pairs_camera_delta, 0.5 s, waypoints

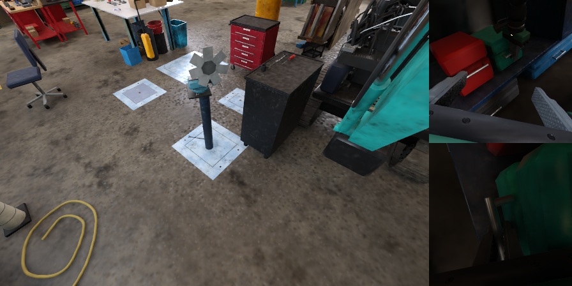R -52 2587 -45, -12 77 63, -67 40 -62, 12. L 296 2461 -181, -88 42 21, 1 -43 90, 110. Base. Camera 1703, -4 -65 -76

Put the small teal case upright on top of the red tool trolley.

R: position x=+28 y=-155 z=-110 rotation rx=-2.0 ry=-1.6 rz=+1.5 grip=-12 | L: position x=+0 y=+0 z=+0 rotation rx=-0.1 ry=+0.0 rz=+0.0 | base forward=+0 left=+0 turn_left=+0.0
